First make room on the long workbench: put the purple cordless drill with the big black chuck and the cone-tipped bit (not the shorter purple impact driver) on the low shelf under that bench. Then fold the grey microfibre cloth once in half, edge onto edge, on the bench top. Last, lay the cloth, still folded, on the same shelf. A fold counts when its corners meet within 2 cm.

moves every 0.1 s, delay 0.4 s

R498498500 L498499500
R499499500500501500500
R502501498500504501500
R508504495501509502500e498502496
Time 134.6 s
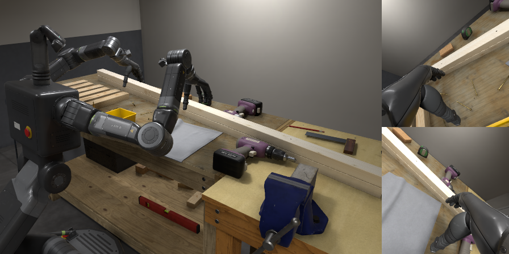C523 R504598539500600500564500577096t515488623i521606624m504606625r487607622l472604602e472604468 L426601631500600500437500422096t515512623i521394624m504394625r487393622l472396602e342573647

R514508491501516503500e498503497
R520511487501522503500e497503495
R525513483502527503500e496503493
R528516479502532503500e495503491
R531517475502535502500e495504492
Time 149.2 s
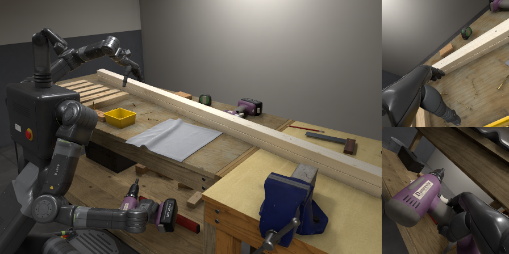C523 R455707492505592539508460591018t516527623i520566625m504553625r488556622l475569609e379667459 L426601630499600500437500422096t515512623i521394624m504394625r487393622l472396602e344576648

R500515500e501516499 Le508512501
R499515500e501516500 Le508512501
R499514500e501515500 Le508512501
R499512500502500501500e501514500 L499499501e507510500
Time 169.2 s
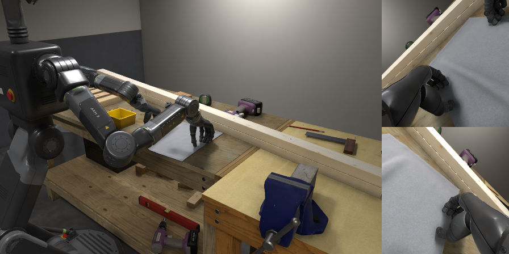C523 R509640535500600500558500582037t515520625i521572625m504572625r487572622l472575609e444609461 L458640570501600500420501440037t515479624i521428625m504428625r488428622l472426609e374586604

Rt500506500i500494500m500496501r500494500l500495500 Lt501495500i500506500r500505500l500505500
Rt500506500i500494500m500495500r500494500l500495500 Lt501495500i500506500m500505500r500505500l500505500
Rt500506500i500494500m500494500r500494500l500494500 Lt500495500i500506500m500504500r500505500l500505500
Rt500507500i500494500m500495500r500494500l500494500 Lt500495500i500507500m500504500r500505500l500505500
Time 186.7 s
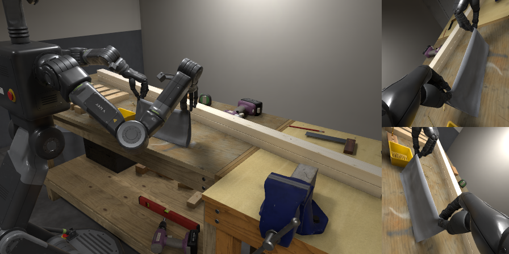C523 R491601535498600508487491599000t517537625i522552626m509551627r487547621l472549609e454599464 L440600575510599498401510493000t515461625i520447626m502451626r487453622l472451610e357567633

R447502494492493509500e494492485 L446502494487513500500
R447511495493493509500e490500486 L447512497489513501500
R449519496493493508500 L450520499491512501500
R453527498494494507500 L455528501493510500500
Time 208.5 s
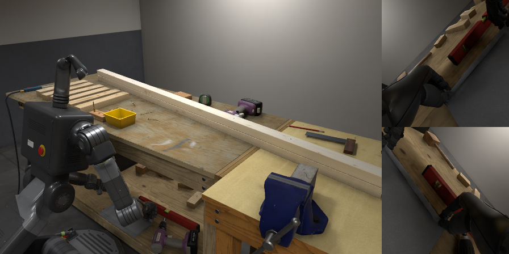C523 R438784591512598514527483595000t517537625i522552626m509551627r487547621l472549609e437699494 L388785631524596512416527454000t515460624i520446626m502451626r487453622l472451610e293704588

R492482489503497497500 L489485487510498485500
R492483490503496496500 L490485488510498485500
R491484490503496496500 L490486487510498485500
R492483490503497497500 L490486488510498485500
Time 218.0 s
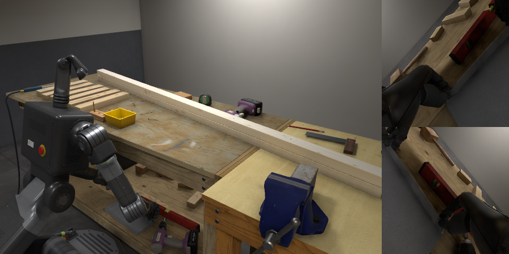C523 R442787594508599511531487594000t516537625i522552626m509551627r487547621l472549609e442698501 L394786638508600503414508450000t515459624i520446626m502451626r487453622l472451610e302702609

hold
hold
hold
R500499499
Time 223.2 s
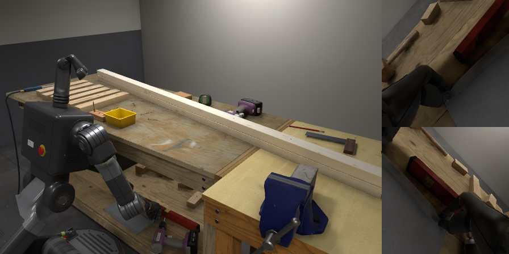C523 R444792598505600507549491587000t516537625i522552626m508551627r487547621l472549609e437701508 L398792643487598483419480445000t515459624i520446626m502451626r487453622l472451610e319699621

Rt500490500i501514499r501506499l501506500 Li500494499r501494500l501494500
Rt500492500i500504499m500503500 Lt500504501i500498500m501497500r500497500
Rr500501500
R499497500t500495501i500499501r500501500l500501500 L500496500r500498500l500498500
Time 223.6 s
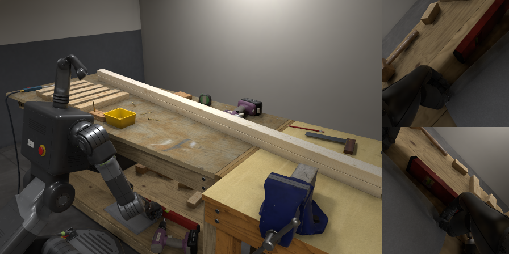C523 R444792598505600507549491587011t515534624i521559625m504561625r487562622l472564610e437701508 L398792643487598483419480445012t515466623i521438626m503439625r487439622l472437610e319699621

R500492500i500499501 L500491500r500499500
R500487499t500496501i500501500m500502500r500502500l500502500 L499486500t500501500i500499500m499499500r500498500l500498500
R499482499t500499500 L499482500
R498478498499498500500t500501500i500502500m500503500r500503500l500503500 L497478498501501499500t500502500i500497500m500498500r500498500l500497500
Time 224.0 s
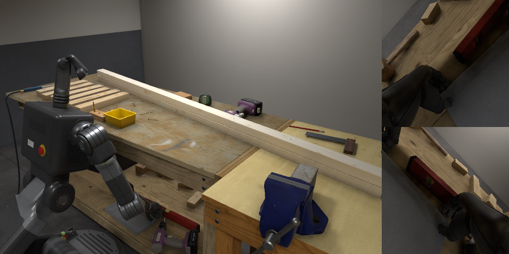C523 R444792598505600507549491587025t515527623i521566625m504566625r488566621l472567610e437701508 L398792643487598483419480445024t515473625i521434625m505434625r487434622l472433610e319699622

R498476494498495501500t500502500 L492476493503503498500m500498500
R498474488497491502500t500501500i500503500m500503500r500503500l500503500 L483474488505505496500t500503500i500497500m500497500r500497500l500497500
R496472482496487502500t500499500 L477472482507508493500
R494470478496484502500t500496500i500504500m500504500r500504500l500504500e536473483 L472471479508510492500t500504500i500496500m500496500r500496500l500496500
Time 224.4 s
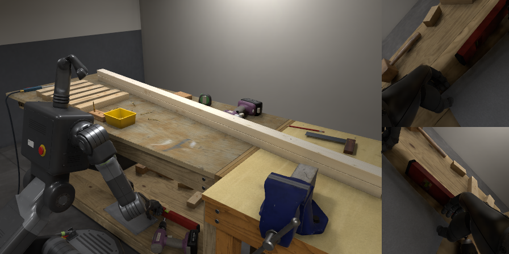C523 R444786597505600507548491587030t515523624i521567625m504567625r488568621l472569610e440700504 L398786643488598484419480445026t515474625i521433626m504433625r487432622l472431610e314698623

R491471474497484503500e534470482 L470472477507512493500
R489473470497484502500t500495500i500505500m500505500r500505500l500505500e530470479 L468473477505513495500t500504500i500496500m500496500r500496500l500496499
R487473465498484501500t500495500i500505500m500505500r500505500l500505500e525469476 L466473476502515497500t500505500i500495500m500495500r500495500l500495499
R487476466499485501500 L469476478500514499500i500497500l500497500
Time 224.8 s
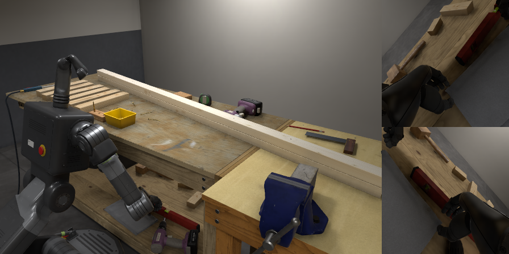C523 R443775592502600503535496594032t515524624i521570625m504570625r488571621l472572610e452691497 L391775638494600493413491451031t515476625i521430626m504430625r487429622l472428610e297695621

R489480470500487501500t500495500i500504500m500504500r500504500l500505500 L473480481500512500500t500506500i500495500m500495500r500495500l500495500
R491487479500491501500t500497500i500503500 L481487486500509500500
L491494494
hold
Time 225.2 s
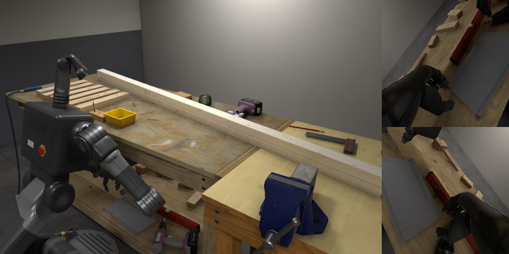C523 R438765580500600500515500599042t515519624i521575625m504575625r488576621l472577610e461682490 L379765630500600499406500466040t515480625i521426626m504426625r487425622l472423609e283688623

L500500500
R500499500
hold
hold
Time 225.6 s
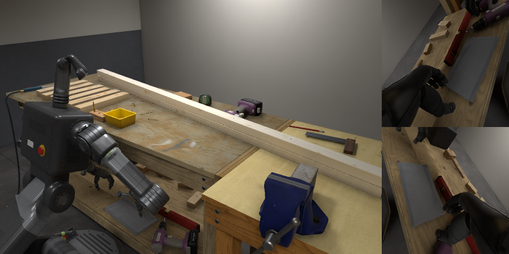C523 R435759572500600500502500600049t515515624i521579625m504579625r488579621l472582610e465674484 L371759624500600500402500478050t515486625i521421626m504421625r487420622l472418609e275681626

hold
hold
hold
hold
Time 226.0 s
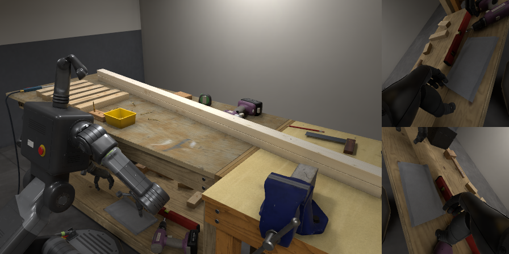C523 R435759572500600500502500600050t515515624i521579625m504579625r488579621l472582610e465674484 L371759624500600500402500478050t515486625i521421626m504421625r487420622l472418609e275681626

hold
hold
hold
hold
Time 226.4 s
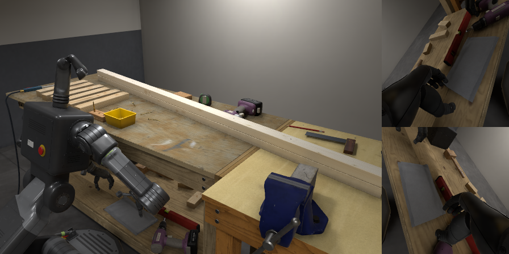C523 R435759572500600500502500600050t515515624i521579625m504579625r488579621l472582610e465674484 L371759624500600500402500478050t515486625i521421626m504421625r487420622l472418609e275681626

done
